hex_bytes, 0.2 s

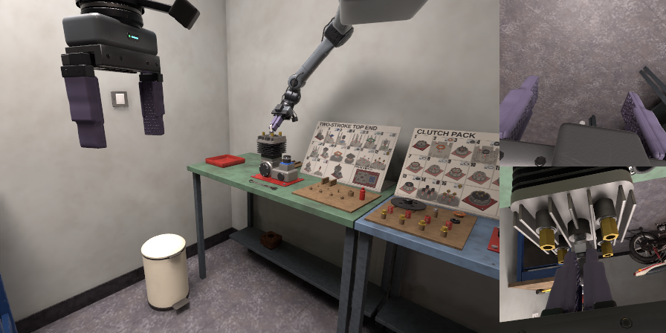R 113 152 1320, -51 70 -49, 70 1 -72, 10. L -156 42 341, 0 100 0, 32 0 95, 94. Base. Camera 403, 0 25 97, 100 1 0

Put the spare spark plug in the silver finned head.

77880177680481C7A1A42800800800800800800000800800800
